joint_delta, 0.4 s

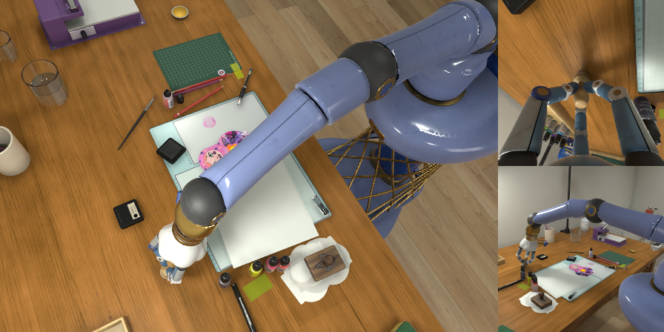R joints -5 76 10 38 -12 48 -116, 780 104 45, 32 4 -95, -59 79 -16, 7, tips 0 -12 145, 11 6 146, -10 5 145. Torso joints 530. Camera 787 286 831, -29 -35 -89, -88 46 10

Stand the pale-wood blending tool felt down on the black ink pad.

R515448503560501493495493t500504498i492496496m507497496
